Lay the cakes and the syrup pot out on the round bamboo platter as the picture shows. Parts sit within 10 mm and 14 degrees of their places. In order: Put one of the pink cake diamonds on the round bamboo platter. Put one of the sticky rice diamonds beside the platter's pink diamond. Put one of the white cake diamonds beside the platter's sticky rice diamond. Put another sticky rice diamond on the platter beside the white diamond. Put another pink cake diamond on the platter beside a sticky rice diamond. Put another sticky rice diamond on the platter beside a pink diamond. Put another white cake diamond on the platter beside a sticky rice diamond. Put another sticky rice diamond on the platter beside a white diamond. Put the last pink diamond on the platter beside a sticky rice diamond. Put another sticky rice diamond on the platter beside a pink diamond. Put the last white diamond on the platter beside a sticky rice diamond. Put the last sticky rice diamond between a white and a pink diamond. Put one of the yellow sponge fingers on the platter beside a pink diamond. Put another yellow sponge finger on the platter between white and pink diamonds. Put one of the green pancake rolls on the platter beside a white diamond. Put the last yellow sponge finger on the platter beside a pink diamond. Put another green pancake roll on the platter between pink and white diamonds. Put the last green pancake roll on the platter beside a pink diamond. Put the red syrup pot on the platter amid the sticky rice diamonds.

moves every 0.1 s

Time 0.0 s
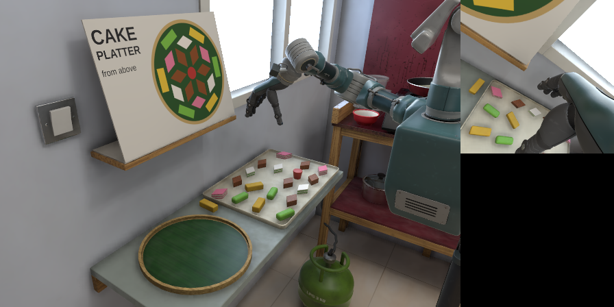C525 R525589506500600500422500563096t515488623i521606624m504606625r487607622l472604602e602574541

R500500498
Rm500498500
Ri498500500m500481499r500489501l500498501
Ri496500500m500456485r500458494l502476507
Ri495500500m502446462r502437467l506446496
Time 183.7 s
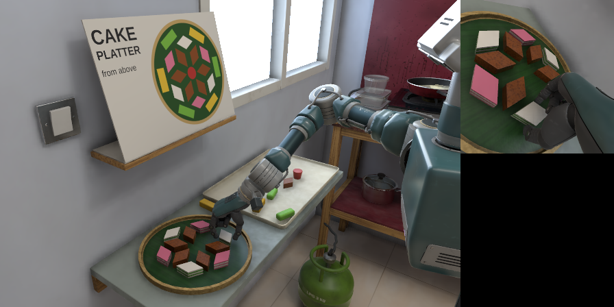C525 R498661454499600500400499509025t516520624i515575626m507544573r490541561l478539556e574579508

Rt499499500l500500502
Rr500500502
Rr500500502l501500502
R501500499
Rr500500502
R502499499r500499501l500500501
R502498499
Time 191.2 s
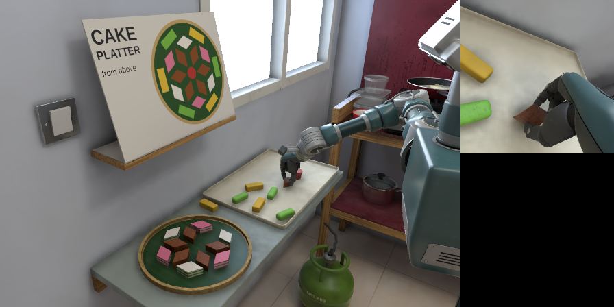C525 R553660537500600500461500592017t515524624i515568625m507544565r490541558l479540553e642582513

R501484499m500501499r500501499l500501499
R499481498
R497482495
R491485489
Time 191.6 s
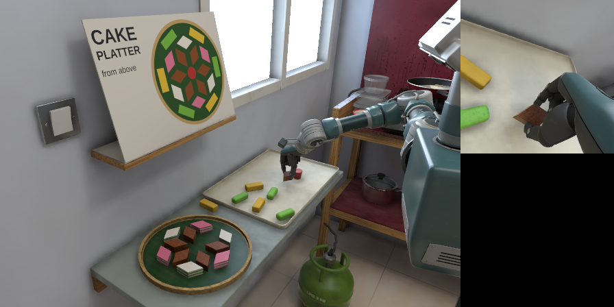C525 R552653536500600500461500592018t515524624i515568625m507545564r490541558l478541552e643582513

R485489482
R480493476
R476496469500499499500e471493509
R472498464e464491510
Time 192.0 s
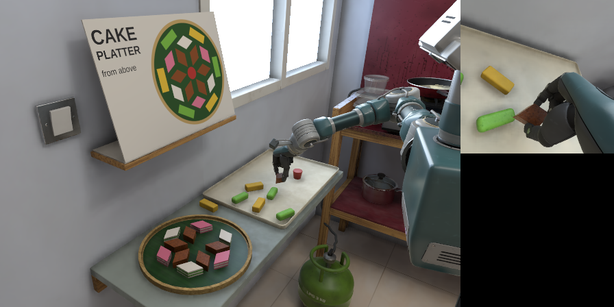C525 R543650525500600500460500592018t515524624i515568625m507545564r490541558l478541552e635581515

R469498460
R468499459
R468499460500499500500
R467500461
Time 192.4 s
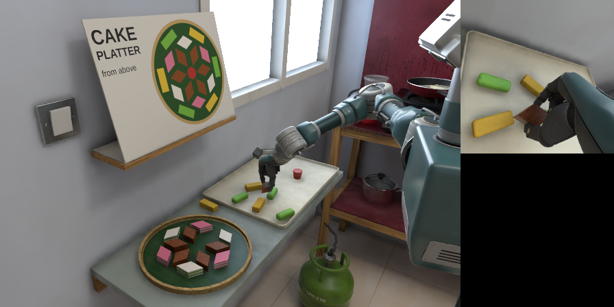C525 R529650507500600500459500591018t515524624i515568625m507545564r490541558l478541552e615578518

R466500460
R465500459500499500500
R464498460
R465498461
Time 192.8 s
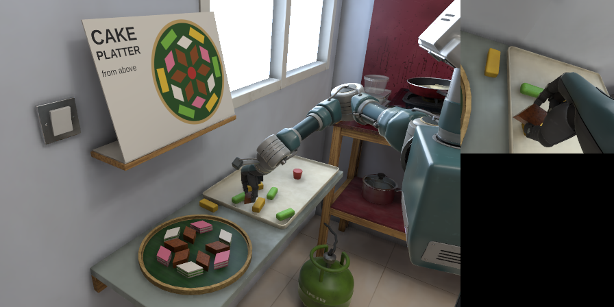C525 R514650490500600500458500591018t515524624i515568625m507545564r490541558l478541552e592579515

R467498461
R467498460500499500500
R466498460
R467499461
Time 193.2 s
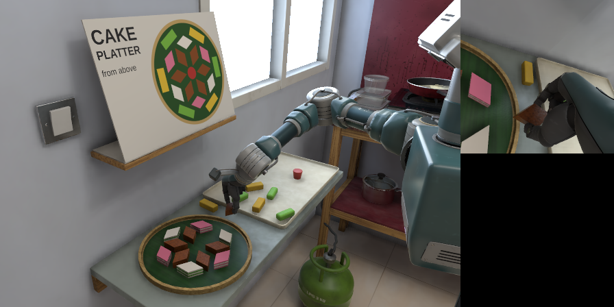C525 R501649475501600500458500591018t515524624i515568625m507545564r490541558l478541552e571580507

R470500462
R473501465500499501500
R476503470
R480506476
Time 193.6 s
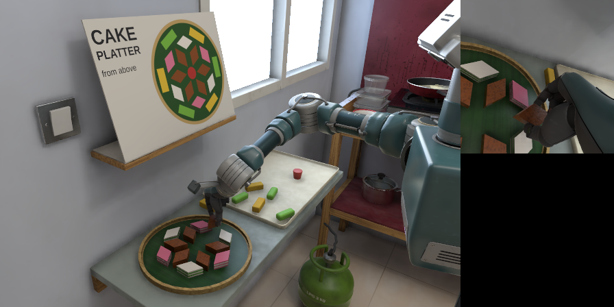C525 R488651459500600500457500590018t515524624i515568625m507545564r490541558l478541552e556582496

R486508482
R492509488
R497507494
R499505497
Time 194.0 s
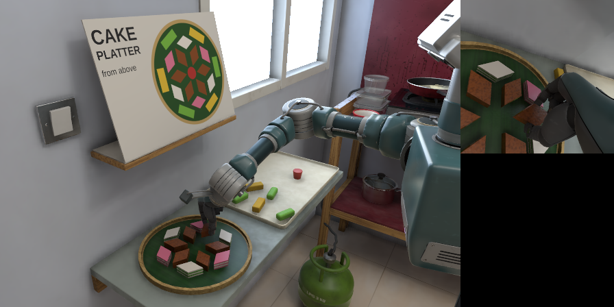C525 R485654455500600500457500590018t515524624i515568625m507545564r490541558l478541552e552584491

Rt499507498r500501500
hold
hold
R501500499
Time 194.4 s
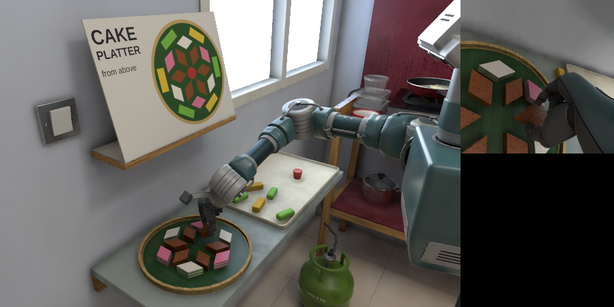C525 R484655455500600500457500590017t514524624i515568625m507545564r490542558l478541552e551585490

R501501499
R500502500
R500503500
R501504500t502507499
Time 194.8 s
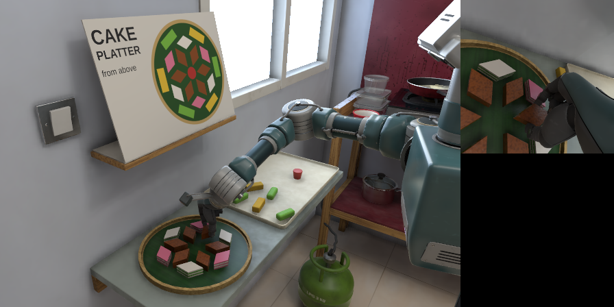C525 R484656455500600500457500590017t514524624i515568625m507545564r490542558l478541552e551585490

R501504500
R501503500
hold
R500500500
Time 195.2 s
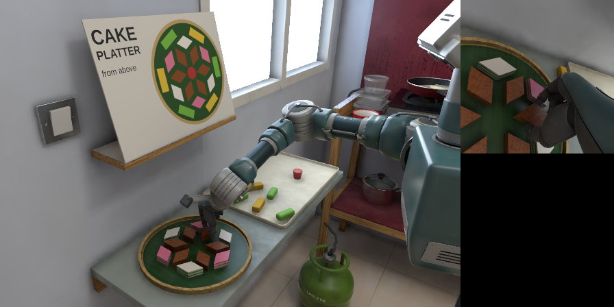C525 R485657455500600500457500590017t515524624i515568625m507545564r490542558l478541552e552586490

hold
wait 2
R501500498
R501501497501499500500
R501503497
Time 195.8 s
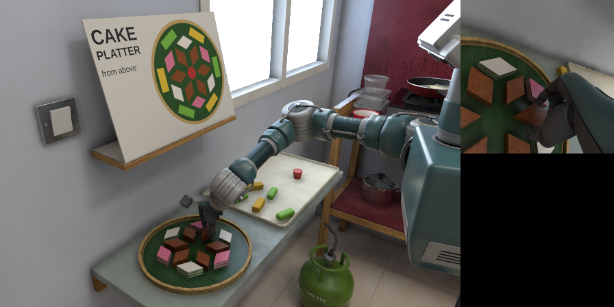C525 R484658455500600500456500590017t515524624i515568625m507545564r490542558l478541552e551586490

R501504497
R501505498
R501505499
R501504499
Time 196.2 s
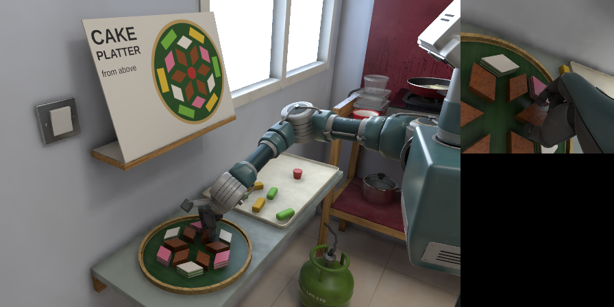C525 R485660455500600501456499590017t515524624i515568625m507545564r490542558l478541552e551587490

R501502499
hold
hold
Rt500505499i500495499
Rt500502500i500498500
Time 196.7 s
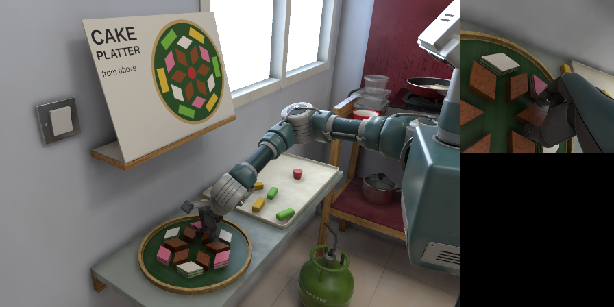C525 R485661455500600501456499590018t515524624i515568625m507545564r490542558l478541552e551588490

Rt500499500i500501500
Rt500499500i500501500
Rt500498500i500502500
Rt500498500
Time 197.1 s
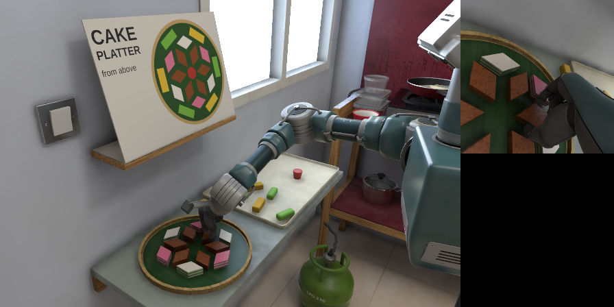C525 R485661455500600501456499590020t515522624i515570625m507545564r490542558l478541552e551588490

hold
Ri500502500m500499503r500500502l500499502
Rm500500506r500500504l500500503
Rm500499507l500500503
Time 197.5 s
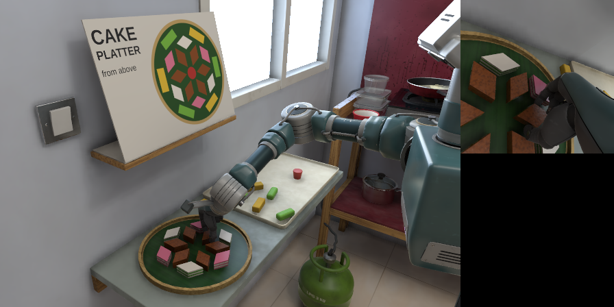C525 R485661455500600501456499590023t515521624i515572625m507544569r490542560l478541555e551588490

Ri500501500m499500506r500500503l500500503
hold
Rm500500502r500500502
Rr500500502l500500501
R501499498m500500501
